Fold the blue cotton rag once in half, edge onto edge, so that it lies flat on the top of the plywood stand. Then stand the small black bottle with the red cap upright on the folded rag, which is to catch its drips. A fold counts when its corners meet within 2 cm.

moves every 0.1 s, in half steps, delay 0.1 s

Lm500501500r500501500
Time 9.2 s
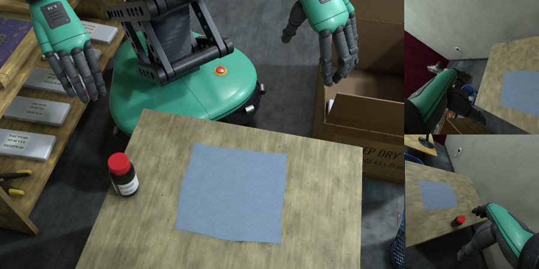C555 R448636382500600500551500414096t515488623i521606624m504606625r487607622l472604602e373599458 L545625378500600500449500586096t515512623i521394624m504394625r487393622l472396602e552617471

R504500499500502500500t500506501i500494501m500494500r500494500l500496502 L500502497500502500500t500494501i500506501m500506500r500506500l500504502
R510504494500504500500t500511501i500489501m500488500r500488500l500491504 L499508493500506500500t500489501i500511501m500512500r500512500l500509504e511496501
R525510486499510498500t500511501i500488501m500488500r500488500 L495518486498514501500t500488501i500512501m500512500r500512500e523492502
R540516479500516497500t500512500i500488500m500488500r500488500l500496502 L493528477500522503500t500487500i500512500m500512500r500512500l500504502e531490502
R556522473502524496500t500512500i500489500m500488500r500488500l501494503 L492536470498530504500t500488500i500511500m500512500r500512500l501506503e531486499
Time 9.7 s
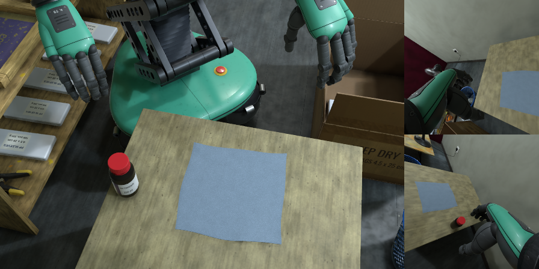C555 R452637380500600500548500412079t515500624i521593626m504594625r488594622l472596606e373599455 L544627376499600500455500589078t515500624i521407626m504406625r488406622l472404606e554616472

R566526466502528496500t500512500i500490500m500488500r500488500l501489503e522490401 L493542464498532504500t500488500i500510500m500512500r500512500l501511503e530484498
R569526464499530496500t500512500i500489500m500488500r500488500l501485502e534492399 L491544463498534504500t500488500i500511500m500512500r500512500l500515502e527480495
R566526463499528496500t500501500i500500499m500500499r500495500l500491500e547516414 L491544463498534504500t500498500i500501500m500501500r500505500l500509500e518482493
R566528463499528496500t500509499i500495499m500498499r500496500l500494500e565552438 L491542463497534505500t500501500i500501500m500501500l500499500e505486490
R570528465500530494500t500502500i500495500m500495500r500497500l500498500 L490544464497534505500t500498500i500505500m500504500r500503500l500502500
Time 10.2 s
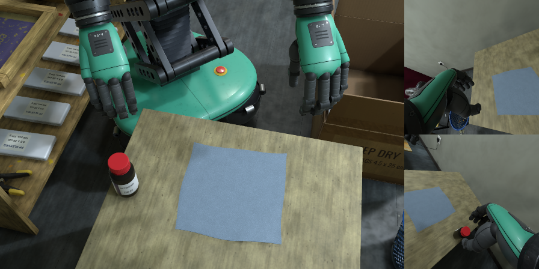C555 R468644372503600500526500403052t515513624i521580625m504581625r488578622l473581609e380598432 L542638367496600501482499598051t515486624i521420626m504420625r488422622l472419609e561612470

R575528467500530494500t500504500i500495501m500496501l500497500 L488546462498536504500i500505500m500505500l500505500
R575528467500528494500t500502500i500498500m500496500 L488546462498536504500t500495500i500504500m500504500l500504500
R570532468499526496500t501511498i500495499 L488546462498534504500t500495499i500504499l500502500e485472471
R564538470499524496500t500501500i500499500m500498500 L488548465497532505500t501485497i500509498m500504499e488462468
R551544477499520496500t500505500i500497500m500498500 L491552468497528503500t500498500i500501500m500501500e485458465
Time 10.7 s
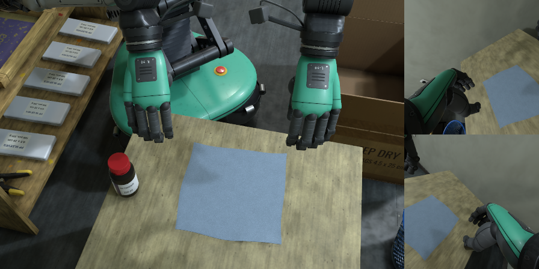C555 R486652363507600499501499400035t516523623i521572625m504575625r488575622l473577609e403617424 L539650357493600502512499599039t515480624i521427625m504426625r488425622l472422609e558607465

R534548484500514497500t499496501i500502500m500500501 L493556477497522503500t499503501i500497501m500499500l500501500e478460466
R518544490500508497500 L495556486498514501500e475470474
R506532495499504498500t500496500m500501500 L499544493m500499500e480480483
R501522502t500498500 L499528498e489492491
Lt500501500
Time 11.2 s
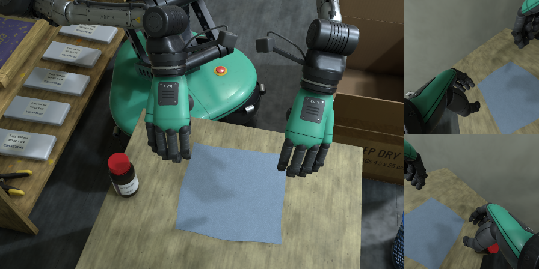C555 R492663360509600499492499400039t515520624i521574625m504574626r488575622l473577609e414622424 L538663353491600502525500597039t515480624i521426626m504425625r488425622l472423609e553598457

L500502500
hold
hold
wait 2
R500504500e505510506 L498506501e500508500
R500520500501500502500e513536515 L498522501e501532502
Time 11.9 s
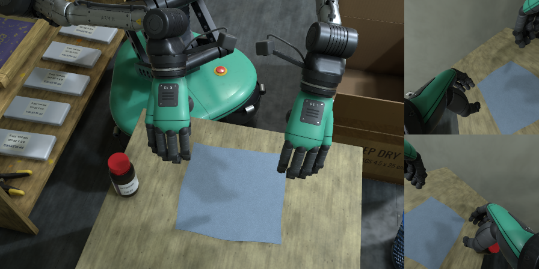C555 R492663361509600498492499400040t515519624i521574625m504575625r488575622l473577609e414623424 L538663353491600502525501597040t515481624i521426626m504425625r488425622l472423609e552598457

R500540503e520564523 L498542501501500502500e508566503
R500558503503500500500e522582526 L500558500e511588504
R500566500e522586528 L502566499501500502500e511592504
R500554500e520578523 L502554499e513586502
R498546501e517572517 L498546501e514584504
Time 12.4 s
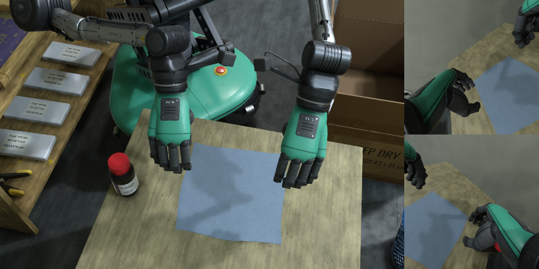C555 R492674361508600500492501400040t515519624i521574625m504575625r488575622l473577609e418638430 L538675353490600502525500597040t515481624i521426626m504425625r488425622l472423609e553613458

R500540500e515568511 L500538500e515582502
R500542500e518570511 L500540500e514580501
R501540502e519570513 L500538500e514580501
R500536500e523572517 L500534500e511580501
R500526500e529572515 L502524499499500498500e510580499
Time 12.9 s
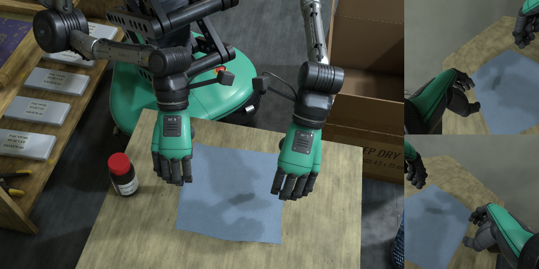C555 R492686361508600500492500400040t515519624i521574625m504575625r488575622l473577609e422655434 L538686353490600503525500597040t515481624i521426626m504425625r488425622l472423609e557634459

R502508499497500500500e533560516 L500506497e506560498
Re525532513 L500494497499500498500e502530499
R502492499
hold
hold
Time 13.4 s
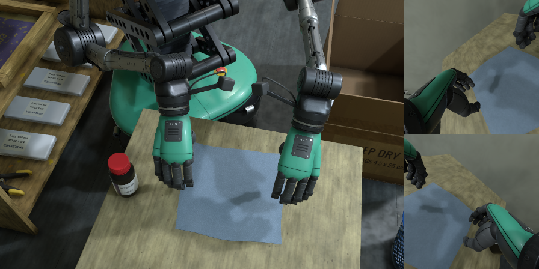C555 R492688360509600498492499400040t515519624i521574625m504575625r488575622l473577609e428667437 L538688352491600501525501597040t515481624i521426626m504425625r488425622l472423609e558646458

hold
R501514502 L500514500500502500500
R501526504 L497526500e503498500
R502540506 L496540498500502500500e506494498
R503544503 L497544497e509490495
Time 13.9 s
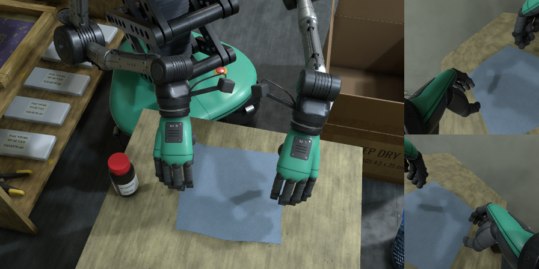C555 R492690361508600499492499400040t515519624i521574625m504575625r488575622l473577609e427667438 L538690353491600502526501597040t515481624i521426626m504425625r488425622l472423609e558646458

R503540503502500499500 L499538498e506492495
R501530502 L500528500e505496496
R500520500 L500518500e504496499
R500514500 L500514500e504496499
hold
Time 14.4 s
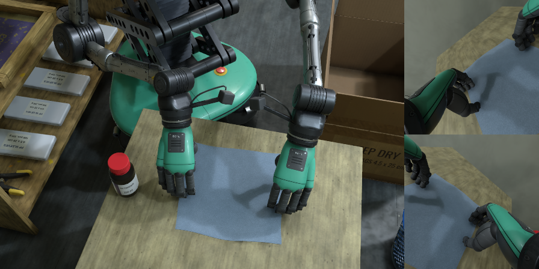C555 R493699361509600499492500400040t515519624i521574625m504575625r488575622l473577609e427667440 L537698352491600501526501596040t515481624i521426626m504426625r488425622l472423609e560644457

L500510503
hold
Lt501499500m500499501
hold
R500502500
R500506500 L500512503
R500508500 Lt501498500e506498500
L500514503
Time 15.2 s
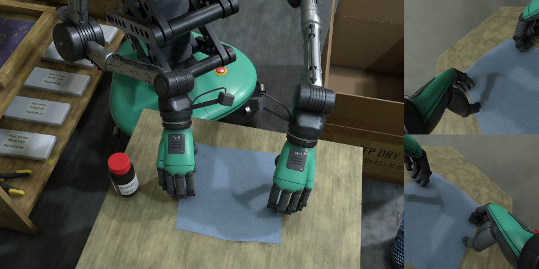C555 R493700361509600499492500400040t515519624i521574625m504575625r488575622l473577609e427667441 L537698352492600501526501596040t515481624i521426626m504426625r488425622l472423609e560643457

hold
Lm500498501
R500506500m500500501
hold
R500508500 Lm499498501
R500512500 Lt501497500
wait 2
Rt500503500i500498500m500498501r500497500l500497500 Lt501496500i500504500m500502501r500503500l500503500
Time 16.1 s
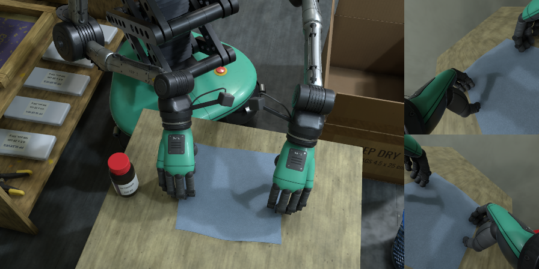C555 R493700361509600498492499400040t515519624i521574625m504574625r488575622l473577609e427667441 L537698352492600501526501596040t515481624i521426626m504426625r488425622l472423609e561642457

Rt500505500i500496500m500496501r500495500l500495500 Lt501495500i500506500m500505500r500505500l500505500
Rr500495500l500495500 Li500506500r500505500l500505500
Rt500504500i500496500m500496500r500495500l500495500 Lt500495500i500506500m500505500r500505500l500505500
Rt500504500i500496500m500496500r500495500l500495500 Li500506500m500505500r500505500l500505500
Rt500504500m500496501r500495500l500495500 Lt500495500i500506500r500505500l500505500
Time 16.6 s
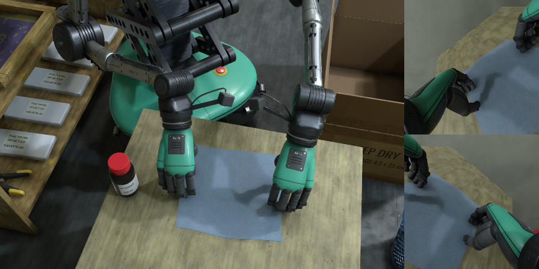C555 R493700361509600498492499400031t515523624i521569625m504569624r488569622l473570609e427667441 L537698352492600501526501596030t515478624i521434626m504432625r488432622l472430609e561643457

Rt500505500i500496500m500497501r500495500l500495500 Lt500495500i500507500m500504501r500505500l500505500
Rt500505500m500497501r500495500l500495500 Lt500499500i500507500m500504501r500505500l500505500
Rt500505500i500496501m500496501r500495500l500495500 L501514502i500507499m500505500r500505500l500505500
Rt500506500i500496501r500494500l500495500 Li500508499m500505500r500505500l500505500
R498512501t500506500i500495500m500501500r500494500l500495500 Li500507499m500505500r500505500l501505500
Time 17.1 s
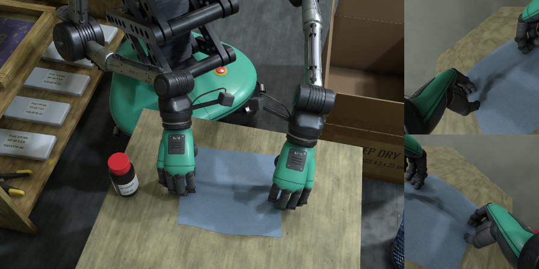C555 R493700361509600498492499400021t515528625i521564626m504564625r488560622l472562609e427667441 L537698352492600501526501596022t515478625i521443626m504439625r488440622l472438609e561642457

Rt500506499i500493499r500494500l500495500 Li500507499m500505500r500505500l501506500
Rt500507499i500493499r500494500l500495500 Li500507499m500505500r500505500l500505500
Ri500494500r500494500l500495500 Li500506499m500505500r500506500l500505500
Ri500495500r500494500l500495500 Li500504499m500504500r500506500l500505500
Rt499504500i500495500m500502501r500495499l500495500 Lm500504500r500506500l500505500
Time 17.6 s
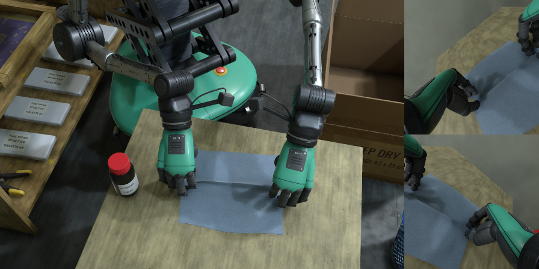C555 R493700361509600499492499400009t516535624i521555626m504565624r487551622l472554609e427667441 L537698352491600501526501596013t515477625i521451625m504447625r487448622l472446609e561643457

Ri500494499l501495500 Lm500504501l500504500
Rt499504500i500493499 Lm500504501
Rt499505500 Lt500493499i499501499m500499500
Rt499505499i499496499m499500501r500506500l500506500 Lt501488499i499503499m500499500
Rt500510496i499493497m500498500r500505500l500505500 Lt501484497i499505498m500500499
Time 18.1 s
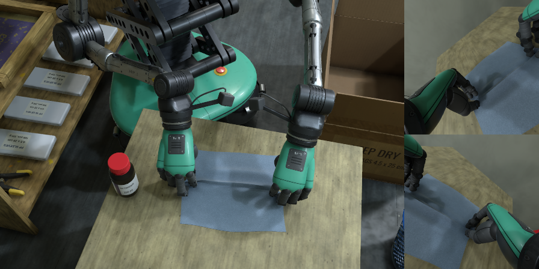C555 R493700361509600499492499400007t516537625i522553626m505565624r487547621l473549609e427667441 L537698352491600501526501596009t515477624i521454624m504452625r488453622l472451609e561642457

Rt500512496i499491497m500497500
Ri499491497 Lm500501500
hold
Lm500501500
Rr500499500
Lm500501500
hold
R498506501 L501506502
R498500501 L501498502
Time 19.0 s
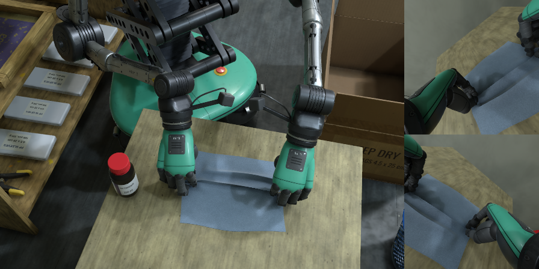C555 R493700361509600499492499400004t516538625i521552626m504563624r487551621l473554609e427667441 L537699352491600501526501596000t515467623i520456624m504452624r488453622l472451609e561643457

R497488500 L501488502
R497476500m500499500l500499500 L500476500t500495499
R499468498 L500468500m500501500
R500468500 L500466500
R500476500500498500500 L500476500m500501500
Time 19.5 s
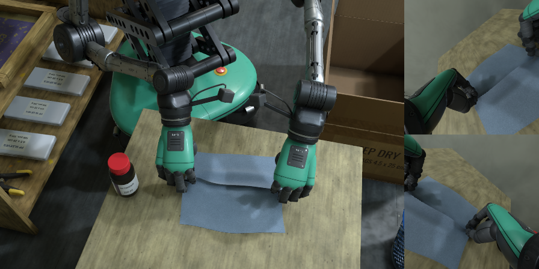C555 R493696361509600499492500400002t515539624i521551626m504562625r487551621l473553609e427667440 L537695352492600501526501596000t514465623i520455624m504453624r488453622l472451609e562642457

Lt502495499
Li500501500m500499500r500496500l500498500
Li500500499l500496500
hold
Li500498501m500499500
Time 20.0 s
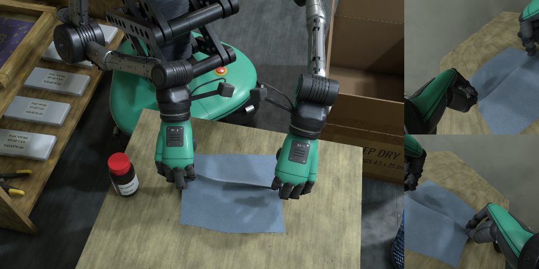C555 R493693361509600499493500400002t515539624i521551626m504562625r487551621l473553609e427667439 L537691352492600502526501596000t514464623i521454624m504453624r488451622l472450609e563642457

Rt501504498i500499499m500502500r500505501l499505501 Lt501499500i500493502m500494501r500495500l499494500
Rt500492500i500505500m500506501r500514501l498511501 L500502503t501507501i501485502m500486501r500490500l499488501
R499502498t500484500i500519500m500509501r500518501l499517500 L500504503t500514501i501479501m500483501r500479501l500485500
R499504498t501484500i500522499r500511499l501515499 L500504506t500513501i500481500m500483501r500485500l501486500
R500504497i500516499r500508499 L500504506i500487499m500489500l501491499
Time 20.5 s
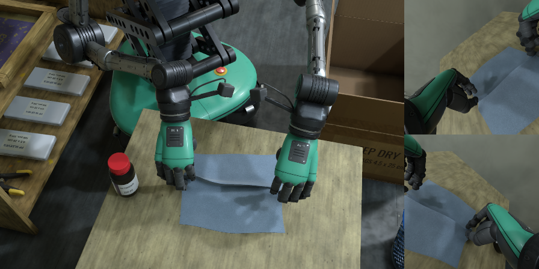C555 R493693361509600499493500400008t515535624i521552626m504566625r487560622l471561610e427667439 L537692352491600502526501596008t515467624i521445626m504443625r487442622l471439610e563642457

R502504499t500496500i500506499l501505500 L500504506r500497499l501494499
R502504499 L500506506
R499506498l500501500 L500506506l500499500
R499506498 L500504506
R499506498 L498504504
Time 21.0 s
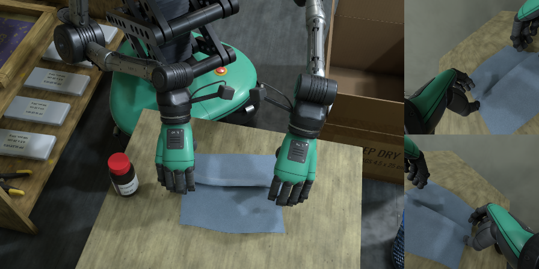C555 R493694360509600499493500400034t515522624i521571625m504571626r487572621l472574610e427667439 L537693353491600502526501596034t515478624i521429625m504429625r487428622l473426609e563643459

L500504506
R502504499 L500504506
hold
L500502503
R499500498
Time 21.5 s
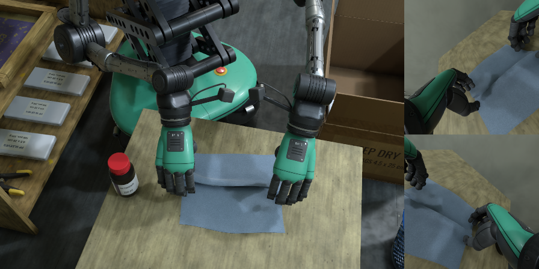C555 R493696360509600499493500400034t515522624i521571625m504571626r487572621l472574609e427667439 L537694354491600502526501596034t515478624i521428625m504429625r487428622l472426609e564644460

hold
hold
hold
R500492506503500500500t500497500i500503500m500503500r500503500l500503500 L500496506504500499500t500503500i500497500m500497500r500497500l500497500
R502484511507500499500 L502492511507500499500
R504482523509500498500t500498500 L503490521507500499500
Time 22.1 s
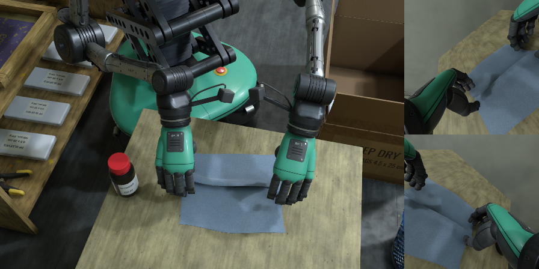C555 R493695360509600500493501400035t515521624i521572625m504572626r487572621l472575609e427667439 L537694355492600503526500596036t515479624i521428625m504428625r487427622l472426609e564644460

R507488536507500499500i500501500 L505494533507500499500
R508494549 L506498543
R509500556 L510502547
R510504557 L508506546
R509510553 L507512539
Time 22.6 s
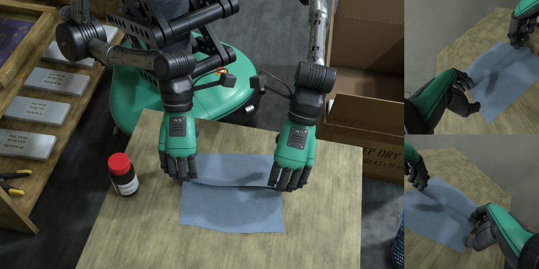C555 R494693368510599504493505400039t515519624i521574625m504574626r487574621l472577609e428668443 L538693362493599507526495596040t515481624i521426625m504426625r487425622l472423609e568647465

R507520539 L504516526
R505528524 L503520516
R502528511 L501518507
R500522506e491498502 L500516503
R500516503 L500512500
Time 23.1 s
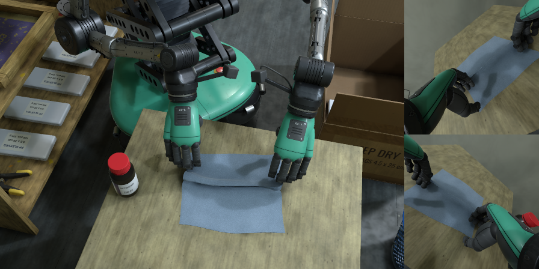C555 R496698378510599504493505400039t515519624i521574625m504574626r487574621l472577609e426668449 L540697370492599507526495596040t515481624i521426625m504426625r487425622l472423609e571651471

R500512500 L500508500
L500506500
R500506500
Lm500499501
Rm499502501
